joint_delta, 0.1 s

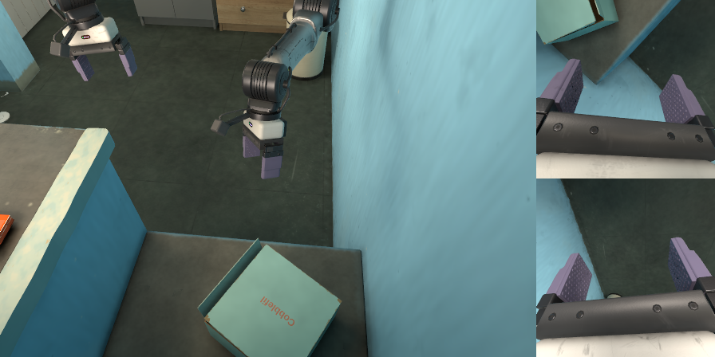R joints 42 31 -70 105 50 -81 -141, 437 -82 378, 6 18 -98, 45 -88 -13, 94. L joints -4 1 6 101 -3 -74 136, 434 305 273, 37 12 -92, -56 -76 -33, 94. Torso joints 482. Base. Camera 877 566 863, -54 -30 -78, -48 88 0

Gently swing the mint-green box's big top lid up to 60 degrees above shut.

L481510482439450641492500 B500500500
